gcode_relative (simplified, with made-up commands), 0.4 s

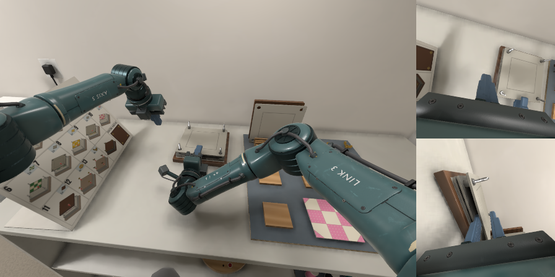R 598 -84 55, 93 -35 -7, 7 -3 100, 21. L 697 47 138, 37 -22 -90, -34 -94 9, 0. Base. Head -12 38. Camera 114 -17 493, 77 -16 -61, -20 -98 0

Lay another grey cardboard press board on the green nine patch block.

T1 G91 G1 X-20.6 Y8.6 Z2.8 A0.0 B0.2 C0.1 S20.7
